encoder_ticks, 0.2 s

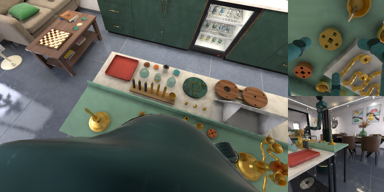R joints 65 4 97 -13 -63 -160, 225 -360 856, 0 1 -100, -12 99 1, 90, tips 0 -56 153, 44 26 153, -45 26 153. Torso joints 776. Base. Camera 91 18 1651, 44 13 -89, 28 -96 0
2786,2093,3152,1903,1326,227,90,0,-56,153,44,26,153,-45,26,153,776,0,0,2048

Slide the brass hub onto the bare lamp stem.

2787,2110,3072,1895,1391,243,81,0,-53,152,41,24,152,-41,23,152,776,0,0,2048
